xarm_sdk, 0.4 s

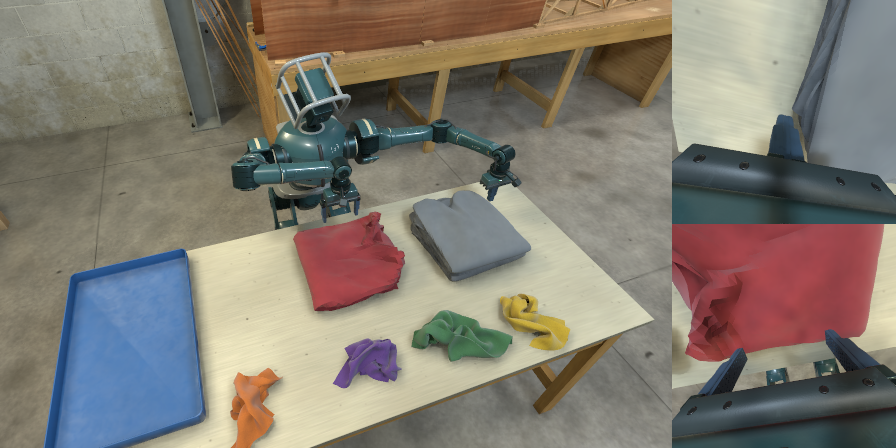R 339 7 937, 0 0 -100, 0 -100 0, 110. L 375 637 874, 0 4 -100, 0 -100 -4, 0. Base. Camera 1342 -356 1938, -67 23 -70, 33 95 0
right.set_servo_cartesian([339.4, 7.2, 937.4, -179.9, -0.1, -0.3])
right.set_gripper_position(847)
left.set_servo_cartesian([375.4, 637.0, 874.0, -177.8, -0.1, 0.2])
left.set_gripper_position(0)
base.move(0.0, 0.0, 0.0)

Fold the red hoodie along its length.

right.set_servo_cartesian([339.8, 7.3, 937.5, -179.9, -0.1, -0.3])
left.set_servo_cartesian([379.0, 651.2, 889.9, -177.8, -0.1, -0.2])
